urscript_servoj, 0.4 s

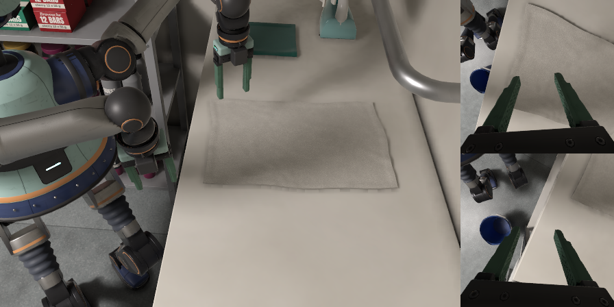R joints 122 -10 -100 59 -45 89 -87, 391 126 1040, -13 15 -98, 44 89 8, 56. L joints 30 117 -10 116 121 -98 2, 274 424 1033, 1 0 -100, 28 96 0, 57. Torso joints 258. Camera 882 -99 1692, -51 43 -74, 64 76 0
servoj([2.1286, -0.1680, -1.7467, 1.0335, -0.7829, 1.5457, -1.5127]) # right
rq_move(75) # right
servoj([0.5293, 2.0443, -0.1821, 2.0187, 2.1104, -1.7170, 0.0374]) # left
rq_move(75) # left
set_torso([0.258])

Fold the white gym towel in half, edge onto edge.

servoj([2.0306, -0.2807, -1.7903, 0.9973, -0.7100, 1.2723, -1.0724]) # right
rq_move(117) # right
servoj([0.8893, 2.1291, -0.6152, 2.1931, 2.0541, -1.6438, -0.3050]) # left
rq_move(116) # left
